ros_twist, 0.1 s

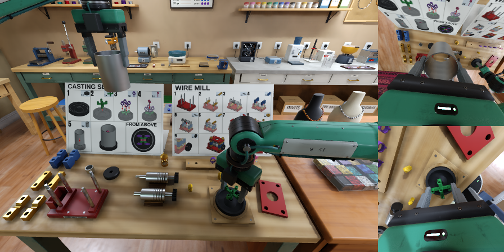R 465 -92 925, -1 -1 -100, -66 -75 1, 51. L 615 273 1255, 1 0 -100, 0 -100 0, 76. Base. Camera 145 9 1366, 83 8 -55, 9 -100 0

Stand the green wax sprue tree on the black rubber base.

right_twist: {linear: {x: -0.001, y: -0.003, z: -0.032}, angular: {x: 0.00, y: 0.00, z: 0.00}}
right_gripper: {position: 0.041}
left_twist: {linear: {x: 0.000, y: 0.000, z: 0.000}, angular: {x: 0.00, y: 0.00, z: 0.00}}
left_gripper: {position: 0.065}
cmd_vel: {linear: {x: 0.000, y: 0.000}, angular: {z: 0.00}}
